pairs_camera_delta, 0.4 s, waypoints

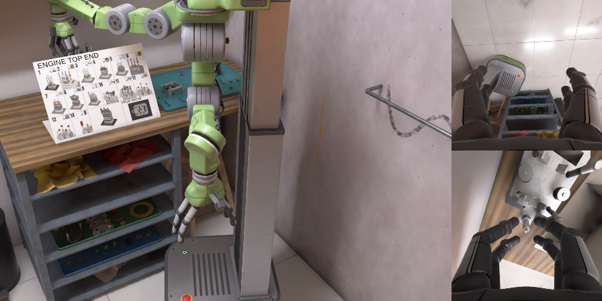R -648 -381 2016, -2 84 54, 88 27 -39, 24, tips 19 -20 146, 18 20 146, -18 20 147, -18 -20 146. L -54 194 1281, -3 84 54, -89 23 -40, 126, tips 18 74 147, 18 -74 147, -18 -74 147, -18 74 147. Base. Camera 1782, 2 -84 -54

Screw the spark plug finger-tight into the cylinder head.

R: position x=+0 y=+5 z=+3 rotation rx=+0.0 ry=+0.1 rz=+0.1 grip=-3 thumb thumb_x=+0 thumb_y=+3 thumb_z=+0 index index_x=+0 index_y=-2 index_z=+0 middle middle_x=+0 middle_y=-4 middle_z=+0 ring ring_x=+0 ring_y=+3 ring_z=+0 | L: position x=+0 y=+0 z=+0 | base forward=-1 left=+0 turn_left=+0.0
